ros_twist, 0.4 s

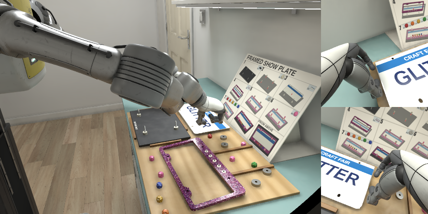R 697 -59 61, 3 32 -95, 100 -2 3, 14, tips 16 29 122, 18 72 124, 7 47 80, -11 43 72. L 726 262 42, 4 -35 -94, -100 -3 -3, 14, tips 16 -29 122, 18 -72 123, 7 -47 80, -11 -43 72. Base. Camera 364 -862 500, 17 91 -39, 98 -21 -7

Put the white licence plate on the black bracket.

right_twist: {linear: {x: 0.016, y: -0.003, z: -0.046}, angular: {x: 0.03, y: -0.01, z: 0.01}}
right_gripper: {position: 0.014}
right_thumb: {thumb_x: 0.000, thumb_y: 0.000, thumb_z: 0.000}
right_index: {index_x: 0.000, index_y: 0.000, index_z: 0.000}
right_middle: {middle_x: 0.000, middle_y: 0.000, middle_z: 0.000}
right_ring: {ring_x: 0.000, ring_y: 0.000, ring_z: 0.000}
left_twist: {linear: {x: 0.000, y: 0.000, z: -0.003}, angular: {x: 0.00, y: 0.00, z: 0.00}}
left_gripper: {position: 0.015}
left_thumb: {thumb_x: 0.000, thumb_y: 0.000, thumb_z: 0.000}
left_index: {index_x: 0.000, index_y: 0.000, index_z: 0.000}
left_middle: {middle_x: 0.000, middle_y: 0.000, middle_z: 0.000}
left_ring: {ring_x: 0.000, ring_y: 0.000, ring_z: 0.000}
cmd_vel: {linear: {x: 0.000, y: 0.000}, angular: {z: 0.000}}
